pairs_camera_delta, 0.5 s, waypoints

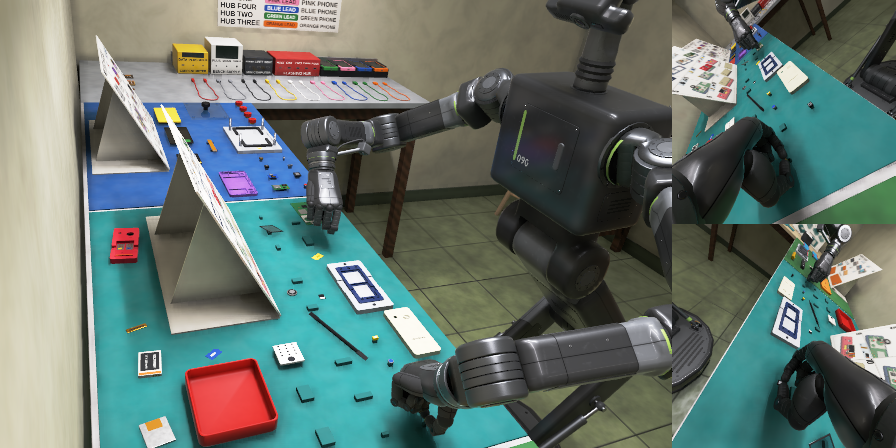R -20 17 1257, -12 88 47, 21 48 -85, 0, tips 18 37 106, 19 53 107, 6 44 64, -10 42 58, -22 41 52. L 128 290 818, -12 88 47, 38 47 -79, 0, tips 17 -36 106, 19 -53 108, 6 -44 68, -10 -41 61, -21 -40 55. Base. Camera 634, 12 -88 -47

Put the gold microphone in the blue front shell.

R: position x=+0 y=+1 z=+0 rotation rx=+0.0 ry=-0.5 rz=-0.1 grip=+1 thumb thumb_x=+0 thumb_y=+2 thumb_z=-2 index index_x=+0 index_y=-1 index_z=-1 middle middle_x=+0 middle_y=+0 middle_z=+0 ring ring_x=+0 ring_y=+0 ring_z=+1 little little_x=+0 little_y=+0 little_z=+0 | L: position x=+2 y=-18 z=-9 rotation rx=+0.0 ry=-0.4 rz=-0.2 thumb thumb_x=+0 thumb_y=-2 thumb_z=-1 index index_x=+0 index_y=+2 index_z=-2 middle middle_x=+0 middle_y=+0 middle_z=+0 ring ring_x=+0 ring_y=+0 ring_z=+0 little little_x=+0 little_y=+0 little_z=+0 | base forward=+0 left=+0 turn_left=+0.0
